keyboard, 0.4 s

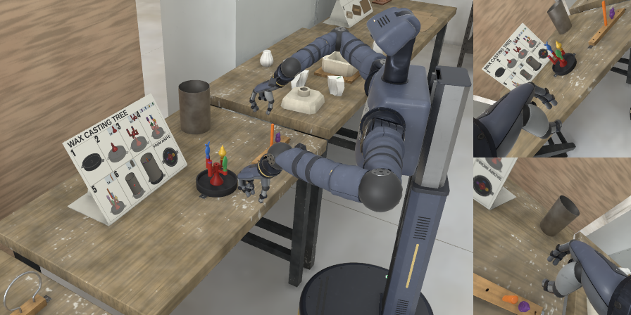R 103 926 1804, -1 100 0, -84 -1 54, 38, tips 15 21 124, 24 73 125, 6 73 126, -10 40 66, -21 39 60. L 61 924 1247, -1 100 0, 66 1 -75, 30, tips 15 -24 124, 24 -69 126, 6 -70 125, -10 -41 66, -21 -39 60. Base. Camera 1887, 0 54 84, 100 0 0

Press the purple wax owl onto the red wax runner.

R> d49 f33 s17
